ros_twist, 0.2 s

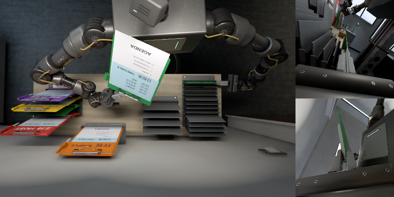R 325 -182 1191, -9 77 63, -72 38 -58, 12. L 273 396 865, -7 -100 0, -96 6 26, 0. Base. Camera 391 -56 2106, -4 -1 -100, 6 100 -1

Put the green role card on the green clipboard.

right_twist: {linear: {x: 0.000, y: 0.000, z: 0.000}, angular: {x: 0.00, y: 0.00, z: 0.00}}
right_gripper: {position: 0.000}
left_twist: {linear: {x: 0.019, y: -0.002, z: 0.089}, angular: {x: 0.00, y: 0.00, z: 0.00}}
left_gripper: {position: 0.000}
cmd_vel: {linear: {x: 0.000, y: 0.000}, angular: {z: 0.00}}
